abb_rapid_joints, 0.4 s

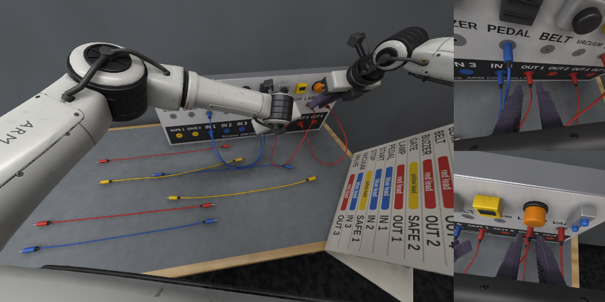R joints 104 44 -107 80 -93 54 -154, 676 -261 178, 53 12 -84, 23 -97 0, 24. L joints 96 -6 -113 71 -121 54 -63, 626 -119 104, 65 -18 -74, 22 -89 41, 24. Torso joints 382. Base. Head 6 50. Camera 147 8 507, 65 7 -76, 10 -99 0
T_ROB_R: MoveAbsJ [104.1,44.2,-107.0,80.0,-92.5,54.3,-154.4], vmax, fine, tool0;
T_ROB_R: g_MoveTo 23.6;
T_ROB_L: MoveAbsJ [96.2,-5.7,-112.8,70.8,-120.7,53.8,-63.2], vmax, fine, tool0;
T_ROB_L: g_MoveTo 24.3;
Set_torso [381.9];
Set_base [0.0,0.0,0.0];
Set_head [5.8,49.5];

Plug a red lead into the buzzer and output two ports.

T_ROB_R: MoveAbsJ [110.3,51.2,-111.1,96.8,-100.3,57.6,-136.9], vmax, fine, tool0;
T_ROB_L: MoveAbsJ [108.5,-0.2,-108.8,87.8,-110.9,65.5,-62.9], vmax, fine, tool0;
Set_base [0.1,0.0,0.0];
